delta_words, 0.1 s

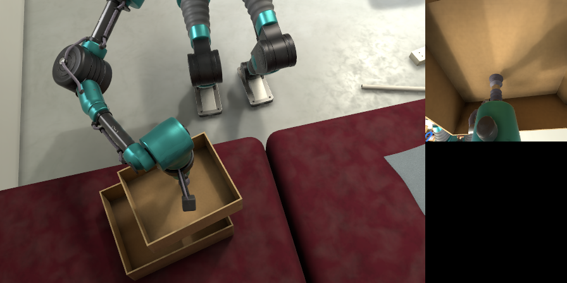R -114 782 330, 1 100 0, -86 1 -50, 0. Camera 888, -6 88 48, 100 7 0

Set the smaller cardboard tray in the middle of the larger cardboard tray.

R left 32 down 8 near 11 cw 2
